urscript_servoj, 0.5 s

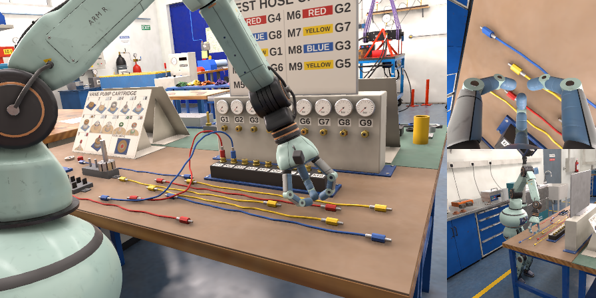R joints 28 38 107 -47 24 -74, 402 -333 849, -1 -41 -91, 2 91 -41, 21, tips 0 -18 133, 16 10 132, -16 9 133. Torso joints 280. Base. Camera -315 -592 1179, 80 55 -25, 55 -83 -9
servoj([0.4940, 0.6645, 1.8677, -0.8238, 0.4252, -1.2883])
rq_move(217)
set_thumb([0.000, -0.018, 0.133])
set_index([0.016, 0.010, 0.132])
set_middle([-0.016, 0.009, 0.133])
set_torso([0.280])
set_base([0.000, 0.000, 0.0000])

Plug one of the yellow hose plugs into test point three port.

servoj([0.5337, 0.7626, 1.8192, -0.9203, 0.3726, -1.2263])
